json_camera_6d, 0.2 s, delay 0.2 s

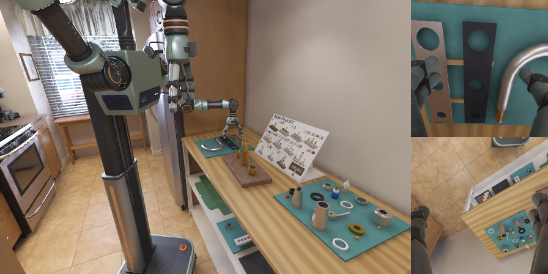R -61 -97 511, 4 93 37, 16 -37 92, 126, tips 0 -75 146, 12 74 147, -12 74 147. L 199 -10 1457, 4 93 36, -95 15 -26, 104, tips 0 61 146, 12 -59 147, -12 -59 147. Base. Camera 1498, -5 -93 -37
{"right": {"position": [-0.061, -0.097, 0.511], "rotation": [-0.987, -0.016, 0.162, 0.156, -0.370, 0.916], "gripper": 0.126, "thumb": [0.000, -0.075, 0.146], "index": [0.012, 0.074, 0.147], "middle": [-0.012, 0.074, 0.147]}, "left": {"position": [0.199, -0.010, 1.457], "rotation": [0.298, 0.334, -0.894, -0.954, 0.146, -0.263], "gripper": 0.104, "thumb": [0.000, 0.061, 0.146], "index": [0.012, -0.059, 0.147], "middle": [-0.012, -0.059, 0.147]}, "base": [0.000, 0.000, 0.000]}

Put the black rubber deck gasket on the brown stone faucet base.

{"right": {"position": [-0.061, -0.097, 0.511], "rotation": [-0.987, -0.017, 0.161, 0.156, -0.371, 0.915], "gripper": 0.126, "thumb": [0.000, -0.075, 0.146], "index": [0.012, 0.074, 0.147], "middle": [-0.012, 0.074, 0.147]}, "left": {"position": [0.202, 0.029, 1.470], "rotation": [0.298, 0.334, -0.894, -0.953, 0.149, -0.262], "gripper": 0.079, "thumb": [0.000, 0.051, 0.146], "index": [0.012, -0.045, 0.147], "middle": [-0.012, -0.045, 0.147]}, "base": [0.000, 0.000, 0.000]}
